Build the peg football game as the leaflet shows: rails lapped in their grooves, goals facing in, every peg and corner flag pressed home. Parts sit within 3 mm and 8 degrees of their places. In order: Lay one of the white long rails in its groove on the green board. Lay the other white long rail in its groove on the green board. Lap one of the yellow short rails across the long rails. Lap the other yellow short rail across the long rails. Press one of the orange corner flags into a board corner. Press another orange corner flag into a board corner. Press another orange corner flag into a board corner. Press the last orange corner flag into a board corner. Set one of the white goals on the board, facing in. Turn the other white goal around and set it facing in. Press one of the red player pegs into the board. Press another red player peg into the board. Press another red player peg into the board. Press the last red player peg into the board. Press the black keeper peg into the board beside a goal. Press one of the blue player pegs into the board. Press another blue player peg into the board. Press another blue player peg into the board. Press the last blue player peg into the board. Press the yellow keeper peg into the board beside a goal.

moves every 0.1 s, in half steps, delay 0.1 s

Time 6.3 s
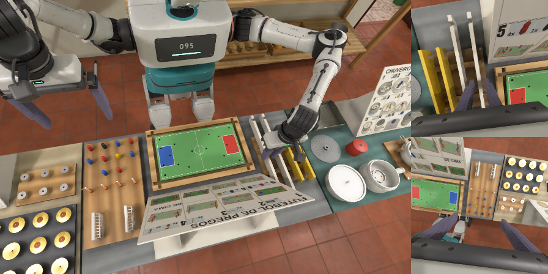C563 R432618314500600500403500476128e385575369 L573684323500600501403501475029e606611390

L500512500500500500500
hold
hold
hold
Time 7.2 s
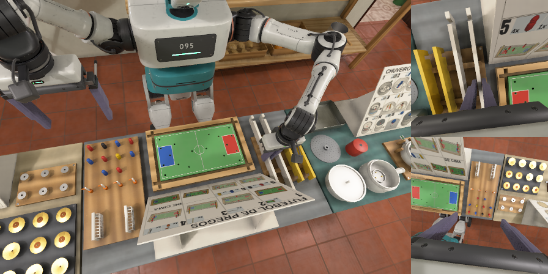C563 R432618314500600500403500476128e385575369 L573687323501600500403501475010e606612390

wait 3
L498492501
L498484501
L500474500e499484502
L500464500
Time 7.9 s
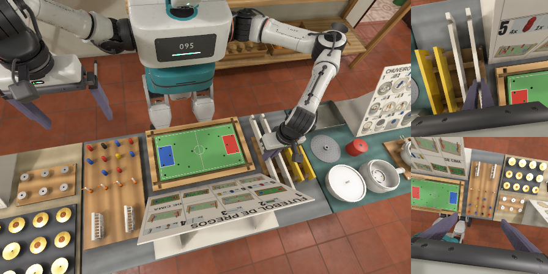C563 R432618314500600500403500476128e385574369 L573685323501600500403501475009e606611391

L500452500
L499444498500498500500
L492446500500490500500
L483454505500480500500
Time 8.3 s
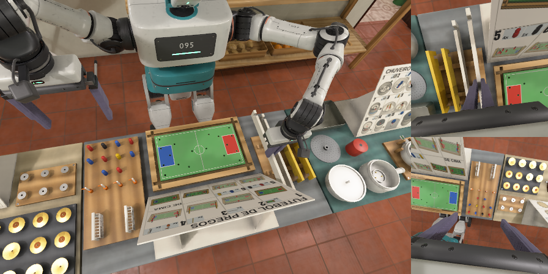C563 R432618314500600500403500476128e385574369 L573676323501600500403501475009e605608391

L477468506500474500500
L474482505500472500500e489480497
L474492505500472500500
L474496505501472502500
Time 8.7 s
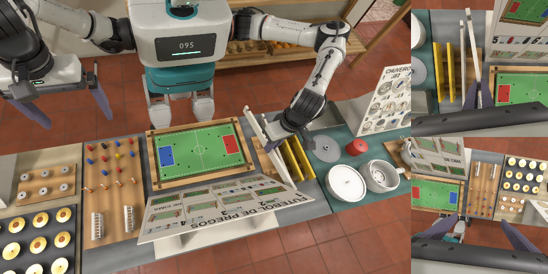C563 R432618314500600500403500476128e385574369 L569668324501600500409501458009e604604391

L474496505501470502500
L475496507500470500500
L475498507500472500500
L474498505500472500500
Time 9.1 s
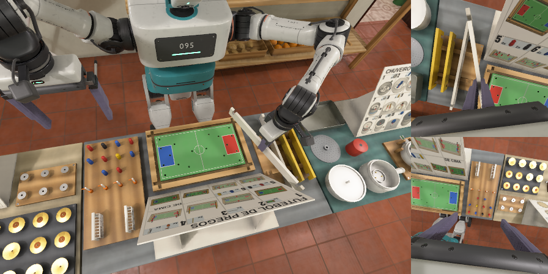C563 R432618314500600500403500476128e385574369 L563668326501600500421501439009e602602390

L474498503500472500500
L471500501500472500500
L471500501501470502500e485488491
L471500499501470502500
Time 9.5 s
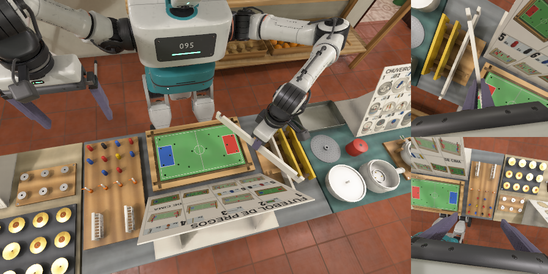C563 R432618314500600500403500476128e385574369 L557667327501600500436501423009e600600388

L469500493500472500500
L466502490500472500500
L464504487500470500500
L461504483500470500500
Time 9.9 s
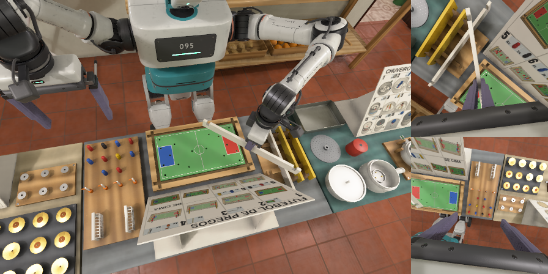C563 R432618314500600500403500476128e385575369 L550668326500600501455501411009e596598385

L460504479498472501500
L459504478498472501500
L459504478500472500500
L459506478500472500500e462492475
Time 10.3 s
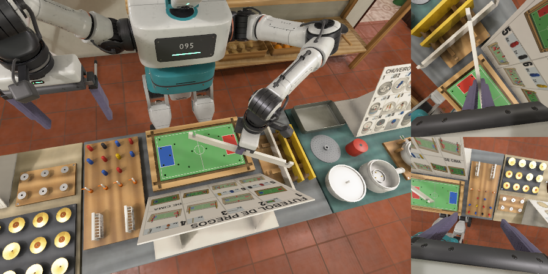C563 R432618314500600500403500476128e385575369 L541669322500600500476501403009e589597379

L458506480498470501500
L457506478498470501500
L455510477500472500500
L451512471501472502500
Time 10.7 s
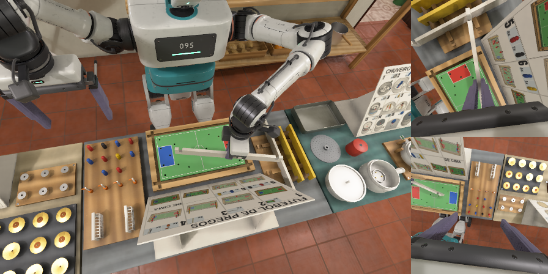C563 R432618314500600500403500476128e385574369 L532670317500600500499500400009e580596374

L448514468498476501500
L448518466498480501500
L450522467498484501500e445512473
L458526472498488501500
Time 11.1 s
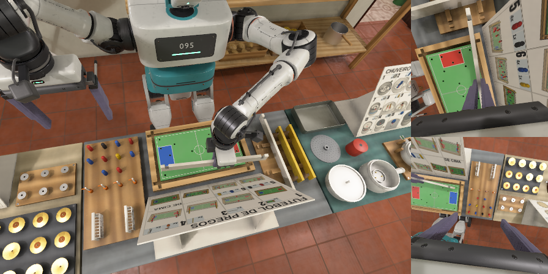C563 R432618314500600500403500476128e385574369 L519674310500600501519501402009e566599366

L473528482498492501500
L488530493
L495524497
L499516498500500500500
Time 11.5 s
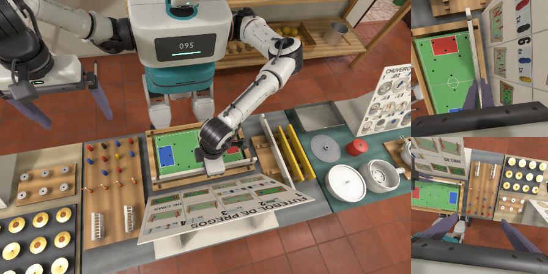C563 R432618314500600500403500476128e385574369 L514680307500600500524500403009e562603363

L500506500
hold
hold
hold
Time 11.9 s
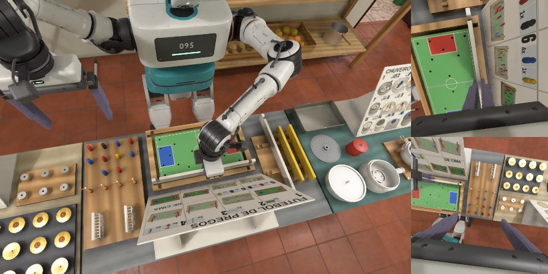C563 R432618314500600500403500476128e385574369 L514682307500600500524500403009e562603363

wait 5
L500502500
L500506500
L500508500
L500508500500498500500
hold
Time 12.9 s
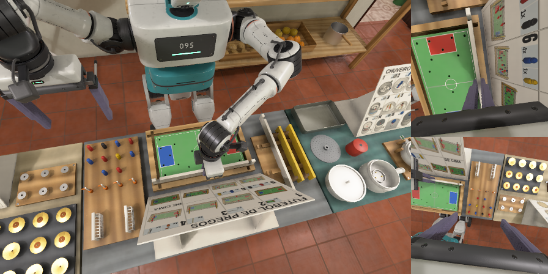C563 R432618314500600500403500476128e385574369 L514683306500600500524500403009e562604363

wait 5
L500500500
L502502499
L502504499
L500504500
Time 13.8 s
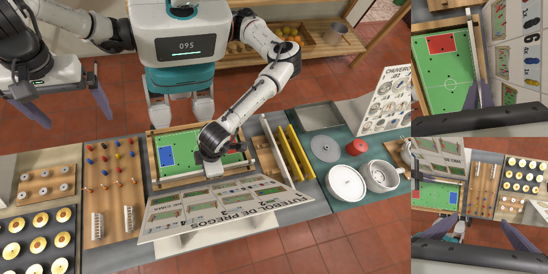C563 R432618314500600500403500476128e385574369 L514683306500600500525500403009e562604363

L500504500
L500504500
L500504500501500498500
L500504500
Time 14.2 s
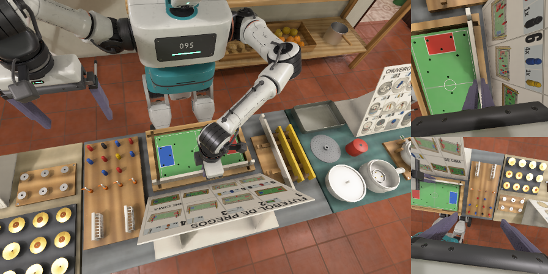C563 R432618314500600500403500476128e385574369 L514685306500600500525500403009e562605362

L500504500
L500504500
L500504500
L500504500
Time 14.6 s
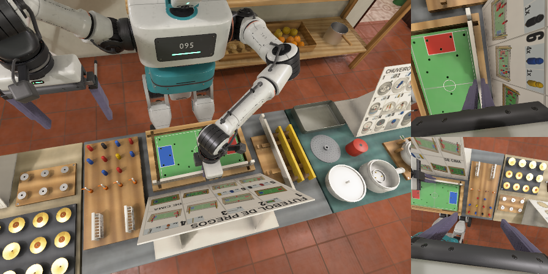C563 R432618314500600500403500476128e385574369 L514685306501600501525501403009e561605362

L500504500
L500504500
L500506500
hold
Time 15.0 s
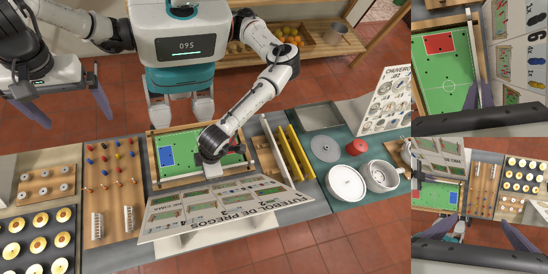C563 R432618314500600500403500476128e385574369 L514686306500600501525501403009e562606362

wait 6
L500504500499500498519
hold
hold
hold
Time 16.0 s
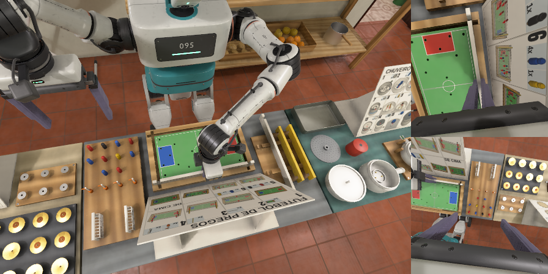C563 R432618314500600500403500476128e385574369 L514686306500600500525500403010e562606362

hold
L501500502500500500500
hold
hold
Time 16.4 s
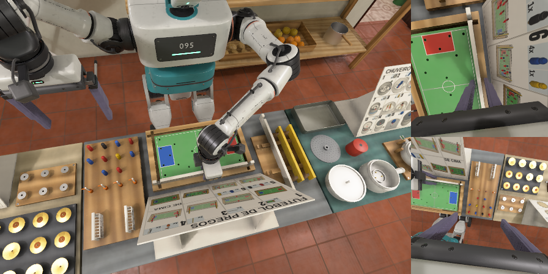C563 R432618314500600500403500476128e385574369 L514687307500600500524500403028e562606362

hold
L499492498
L499482498
L500470500e495482505
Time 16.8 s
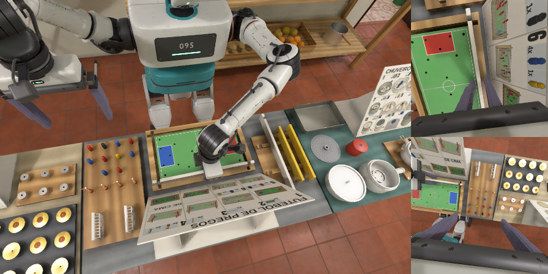C563 R432618314500600500403500476128e385574369 L514686306500600500525500403028e562606362

L501460502
L507450502500506500500
L518444506501512502500
L534460510502520501500
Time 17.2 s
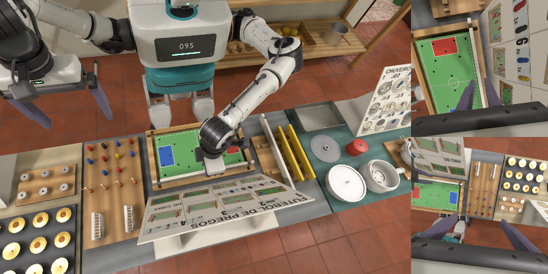C563 R431618314500600500403500476128e385575369 L515676307500600500522500402028e562601364

L545482515502530499500
L552494518499534498500e544492520
L552498518500534500500
L552498516500532500500
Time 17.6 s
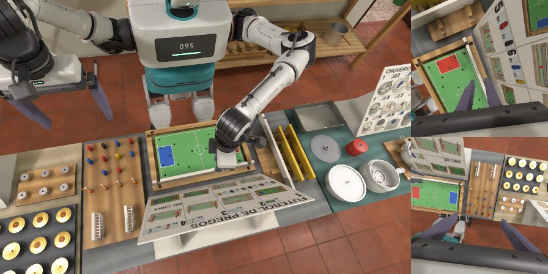C563 R432618314500600500403500476128e385575369 L525672310500600500499500400028e570599368

L553500515502532499500
L553498515502534499500
L552500516500534500500e539500523
L552500516500532500500
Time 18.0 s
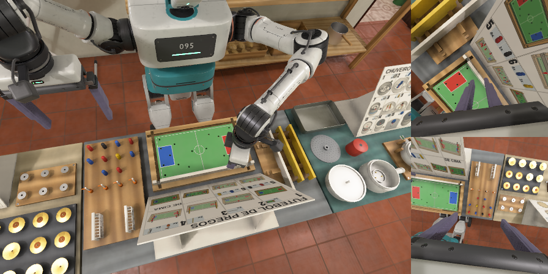C563 R432618314500600500403500476128e385575369 L537671313500600501474501403028e580600372

L552498516500532500500
L552498516502534499500
L552500516502534499500
L552500516500532500500
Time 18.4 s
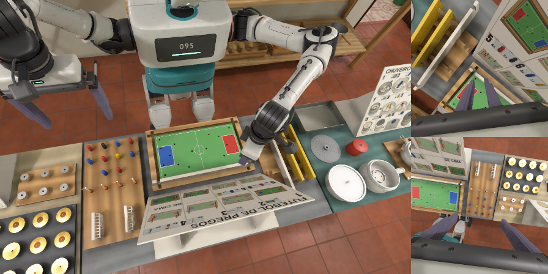C563 R432618314500600500403500476128e385575369 L550671316500600501448501415028e591601379

L552500518499532498500e532502529
L552500518499534498500
L552498516500534500500
L552498516502532499500
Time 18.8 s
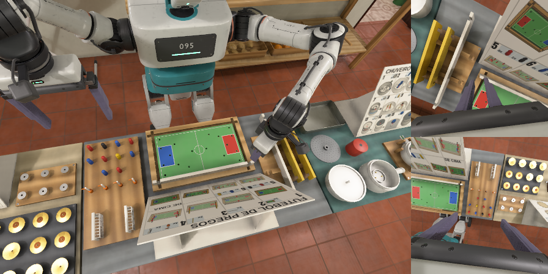C563 R432618314500600500403500476128e385575369 L560671319501600500430500428028e597602384

L552500518502532499500
L552500516500534500500
L552500516500534500500e524504529
L550498516502532499500
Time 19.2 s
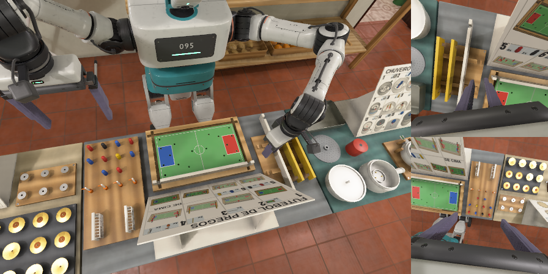C563 R432618314500600500403500476128e385575369 L571671323500600500414500448028e603605390

L550500516499532498500
L551510514499532498500
L546522511500530500503
L528542505500518500500
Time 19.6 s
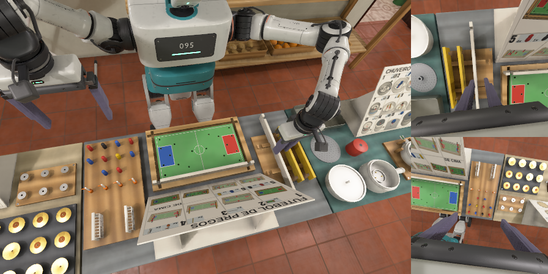C563 R432618314500600500403500476128e385574369 L582672326501600500404501471028e608607396

L510556499
L501554498502500499495
L499544498e500510494
L500532500
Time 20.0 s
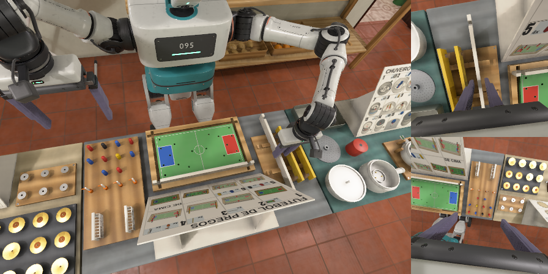C563 R432618314500600500403500476128e385574369 L585683326500600501403501476031e610612396

L500520500498500499505
hold
L500502500500500500500
hold
